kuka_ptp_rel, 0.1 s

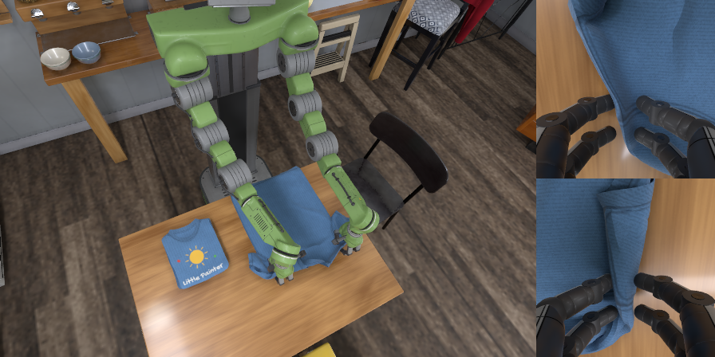R joints -8 41 22 32 38 -114 45, 668 -118 31, 2 1 -100, 100 0 2, 17, tips 18 -17 147, 18 16 146, -18 16 146, -18 -17 146. L joints -3 46 15 34 38 -114 40, 681 167 31, 3 -1 -100, -100 1 -3, 18, tips 18 17 146, 18 -17 146, -18 -17 146, -18 17 146. Torso joints 638. Base. Camera 863 -344 1205, -43 27 -86, 44 90 6

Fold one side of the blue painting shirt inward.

R: PTP_REL {A1 -0.01, A2 0.38, A3 -0.31, A4 -0.12, A5 -0.26, A6 0.30, A7 -0.15}
R: GRIP(24.1)
R: SET_thumb({thumb_x 0.0, thumb_y -1.8, thumb_z 0.3})
R: SET_index({index_x 0.0, index_y 1.6, index_z 0.0})
R: SET_middle({middle_x 0.0, middle_y 1.8, middle_z 0.1})
L: PTP_REL {A1 -0.01, A2 -0.70, A3 0.54, A4 0.66, A5 -0.01, A6 -0.10, A7 0.06}
L: GRIP(27.7)
L: SET_thumb({thumb_x 0.0, thumb_y 1.8, thumb_z 0.0})
L: SET_index({index_x 0.0, index_y -1.4, index_z 0.0})
L: SET_middle({middle_x 0.0, middle_y -1.5, middle_z 0.0})
L: SET_ring({ring_x 0.0, ring_y 1.9, ring_z 0.0})
